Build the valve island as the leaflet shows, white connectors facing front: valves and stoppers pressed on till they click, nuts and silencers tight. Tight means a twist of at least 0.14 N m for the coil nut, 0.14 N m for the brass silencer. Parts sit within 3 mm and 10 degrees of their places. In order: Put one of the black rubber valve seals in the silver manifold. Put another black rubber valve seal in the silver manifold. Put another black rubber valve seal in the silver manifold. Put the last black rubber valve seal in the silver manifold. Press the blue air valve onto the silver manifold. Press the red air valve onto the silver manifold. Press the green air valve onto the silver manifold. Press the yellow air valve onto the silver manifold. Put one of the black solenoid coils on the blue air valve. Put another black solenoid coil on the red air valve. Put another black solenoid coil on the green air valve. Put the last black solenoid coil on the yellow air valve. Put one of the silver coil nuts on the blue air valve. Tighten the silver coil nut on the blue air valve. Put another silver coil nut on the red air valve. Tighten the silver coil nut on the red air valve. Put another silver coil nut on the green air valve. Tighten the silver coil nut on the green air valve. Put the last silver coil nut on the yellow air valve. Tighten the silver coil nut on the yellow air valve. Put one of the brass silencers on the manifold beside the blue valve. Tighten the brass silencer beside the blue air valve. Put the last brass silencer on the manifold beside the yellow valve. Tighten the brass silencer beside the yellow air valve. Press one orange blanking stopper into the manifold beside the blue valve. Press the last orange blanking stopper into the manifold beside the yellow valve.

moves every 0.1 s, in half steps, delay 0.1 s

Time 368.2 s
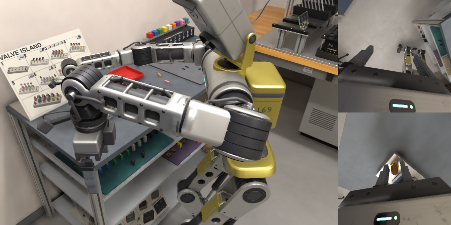C536 R406691510500600500460500592031e474632534 L464625367500600500499500600110e532581348

R500500500500386500500
R500500500500386500500
R501500502500386500500
R500500500500386500500
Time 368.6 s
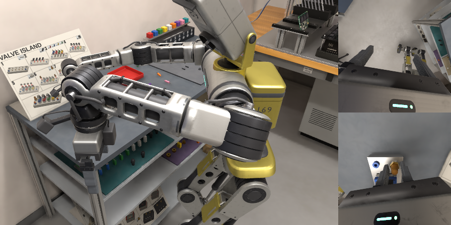C536 R406691510500600500408500539031e474632534 L464625367500600500499500600110e532581348

R500500500500386500500
R500500500500386500500
R500500500500386500500
R500500500500386500500
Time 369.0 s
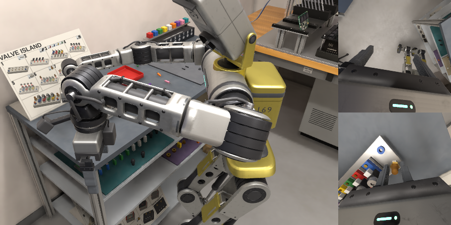C536 R406691510500600500411500454031e474631534 L464625367500600500499500600110e532581348

R500500500500394500500
R500500500500434500500
R500500500500478500485
hold
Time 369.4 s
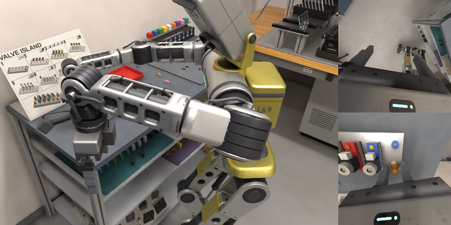C536 R406691510499600500455499411021e474631534 L464625367500600500499500600110e532581348

R501500502502500499500
hold
R501500502500508500494
R501500502500548500500
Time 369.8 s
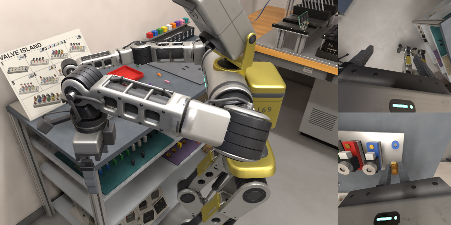C536 R406691510500600500454500411021e474631534 L464625367500600500499500600110e532581348

R500502500500592500500
R500502500500612500500
R500502500500614500500
R500500500500614500500
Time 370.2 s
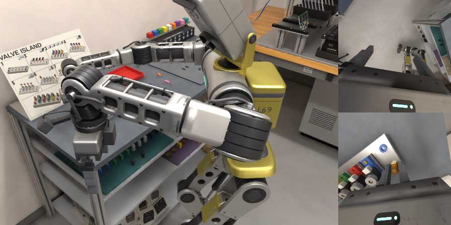C536 R405691510500600500408500460021e474631534 L464625367500600500499500600110e532581348

R500500500500614500500
R500500500500614500500
R500500500500614500500
R501500502500612500500
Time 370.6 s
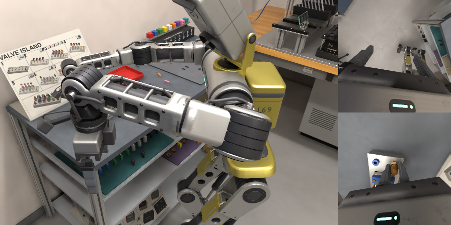C536 R405691510500600500416500554021e474631533 L464625367500600500499500600110e532581348

R501500502498612501500
R501500502500614500500
R501502502500614500500
R500502500500614500500
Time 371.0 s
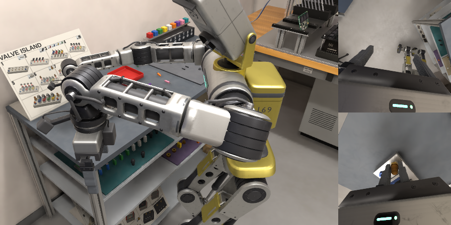C536 R406691510500600500486500599021e474632534 L464625367500600500499500600110e532581348

R501502502500614500500e503510501
R500502500500614500500
R501500502500614500500
R501500502500614500500
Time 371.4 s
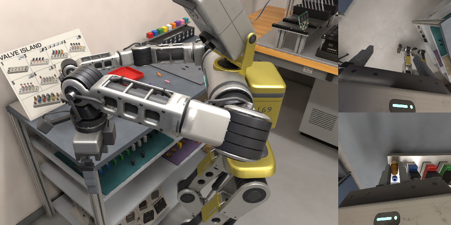C536 R406691510500600500558500581021e474633533 L464625367500600500499500600110e532581348

R501502502500614500500
R500502500500614500500
R500502500500614500500
R501502502500614500500
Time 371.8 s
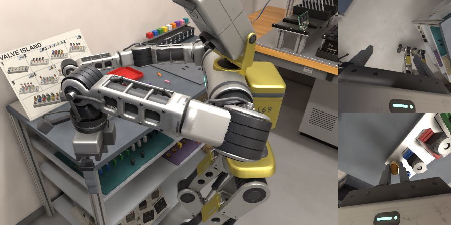C536 R406691510500600500600500508021e474633533 L464625367500600500499500600110e532581348

R501502502498614501500
R501500502500614500500
R501500502500606500500
R501500502500566500500
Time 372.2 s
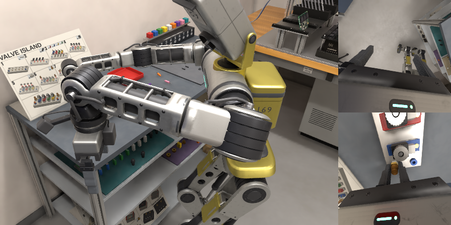C536 R406691510500600500571500429021e474634533 L464625367500600500499500600110e532581348

hold
R501500502500504500500
hold
hold
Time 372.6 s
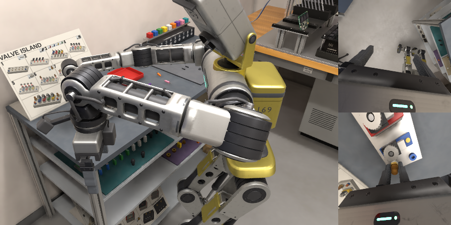C536 R406691510500600500556500417021e474634533 L464625367500600500499500600110e532581348

R501500502500498500515
R501500502500498500510
hold
hold
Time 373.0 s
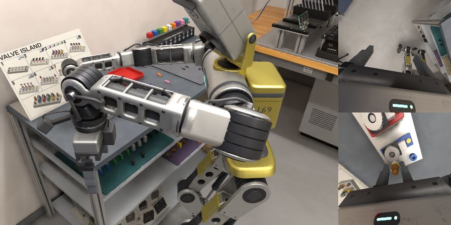C536 R406691510500600500556501417031e474634534 L464625367500600500499500600110e532581348

R499500498500492500500
R499500498500452500500
R499500498500408500500
R500500500500390500500
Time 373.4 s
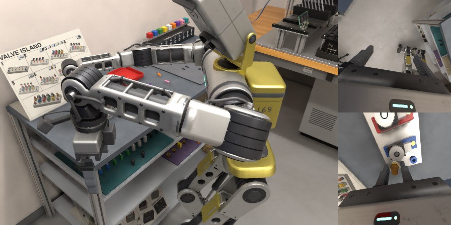C536 R406691510500600500575500434031e474634533 L464625367500600500499500600110e532581348

R500500500500386500500
R500498500500386500500
R500498500500386500500
R500500500500386500500
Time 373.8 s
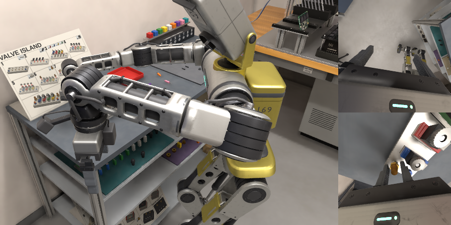C536 R406691510500600500599500515031e474633534 L464625367500600500499500600110e532581348

R497500499500386500500
R499500498500386500500
R500500500500386500500
R501500502500386500500
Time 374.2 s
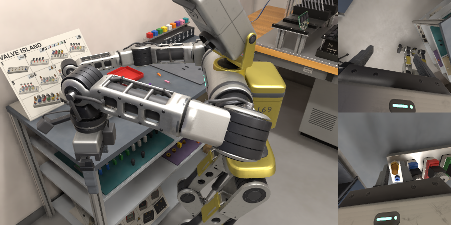C536 R406691510500600500543500590031e474633533 L464625367500600500499500600110e532581348

R500500500500386500500
R500500500501386502500
R500500500501386502500
R500500500500386500500
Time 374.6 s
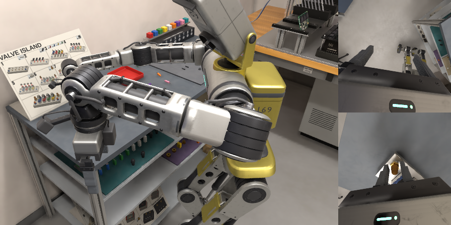C536 R406691510500600500458500591031e474632534 L464625367500600500499500600110e532581348

R500500500500386500500
R500500500500386500500
R500500500500386500500
R499500498500386500500
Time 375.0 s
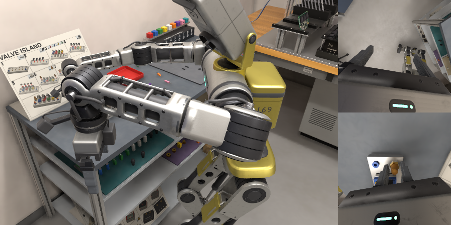C536 R406691510500600500404500526031e474632534 L464625367500600500499500600110e532581348

R500500500502386499500
R500500500502386499500
R500500500500386500500
R500500500500386500500
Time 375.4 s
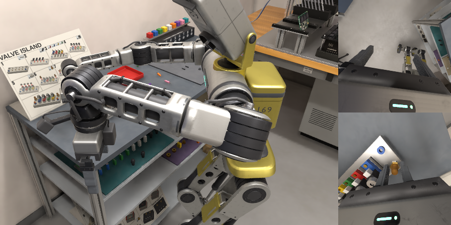C536 R405691510500600500418500443031e474631534 L464625367500600500499500600110e532581348

R500500500500394500500
R500500500500434500500
R500500500500478500485
hold
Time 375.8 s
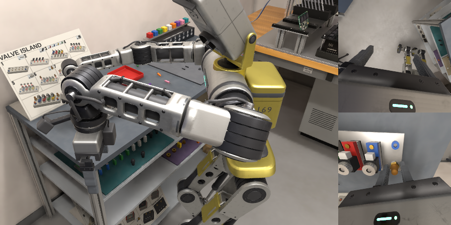C536 R406691510499600500456500410022e474631534 L464625367500600500499500600110e532581348

hold
R500500500500500500500
R500500500500508500500
R500500500500548500494
R500500500500592500500
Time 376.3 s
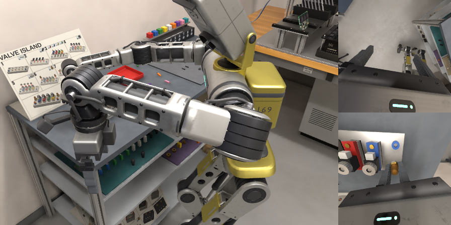C536 R406691510499600500454500411021e474631534 L464625367500600500499500600110e532581348

R500500500500610500500
R500500500500612500500
R500500500500614500500
R500500500500614500500
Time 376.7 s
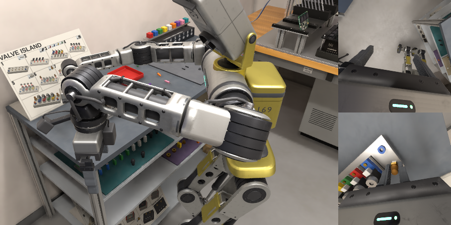C536 R405691510500600500405500468021e474631534 L464625367500600500499500600110e532581348

R500500500498614501500
R500500500498614501500
R502500499500614500500
R502500499500614500500
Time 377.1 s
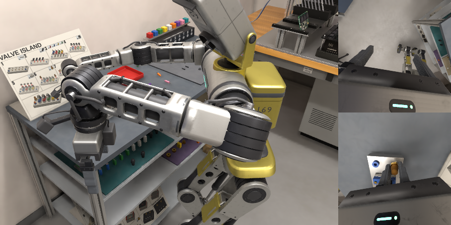C536 R405692510500600500421500561021e474631534 L464625367500600500499500600110e532581348

R502500499500612500500
R500500500500612500500
R500500500500614500500
R500500500500614500500e503510501
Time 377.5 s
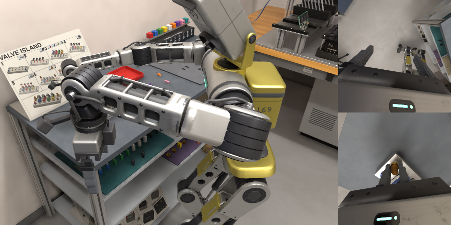C536 R406692510500600500484500599021e474632533 L464625367500600500499500600110e532581348

R502500499500614500500
R502500499500614500500
R502500499500614500500
R502500499500614500500
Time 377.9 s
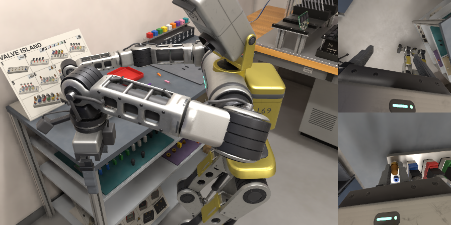C536 R406692510500600500565500576021e474633533 L464625367500600500499500600110e532581348

R500500500500614500500
R500500500500614500500
R500500500501614502500
R500500500500614500500
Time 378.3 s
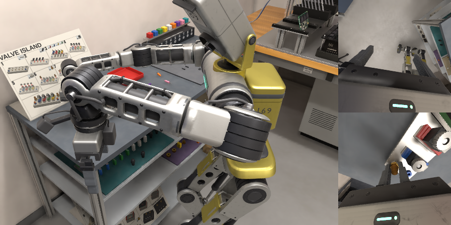C536 R406692510500600500599500488021e474634533 L464625367500600500499500600110e532581348

R500500500500614500500
R500500500500606500500
R500500500500564500500
R500500500500522500500
